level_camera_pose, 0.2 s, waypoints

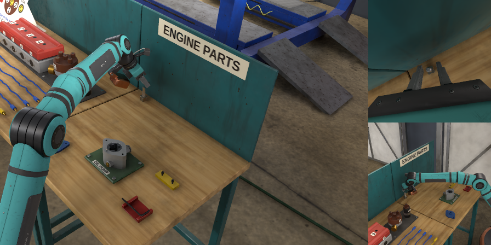R -76 831 1376, 49 83 28, 50 0 -86, 34. Camera 930, 7 60 80, 99 -11 0
R481708594549583528550500414034

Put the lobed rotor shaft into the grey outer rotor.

R481708596549582529551500414034
